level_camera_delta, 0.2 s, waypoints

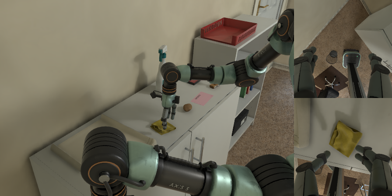R 88 728 994, -1 100 -1, 36 2 93, 63, tips 0 -41 146, 12 39 147, -12 39 147. L -65 531 314, 0 100 0, -10 0 100, 126, tips 0 75 145, 12 -74 147, -12 -74 147. Camera 778, 0 52 85, 100 0 0

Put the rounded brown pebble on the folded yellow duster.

R502486500502470499502t500500500i500501500m500501500 L500500500500500500500
